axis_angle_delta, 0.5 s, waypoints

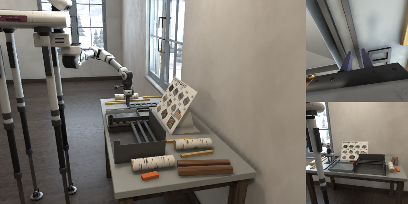R 611 48 808, 0 0 -100, 0 100 0, 28. Base. Camera 348 -1700 1424, 24 92 -32, 97 -25 2

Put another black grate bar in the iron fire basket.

position: 0.1 0.2 -3.2
base: 0.0 0.0 0.0
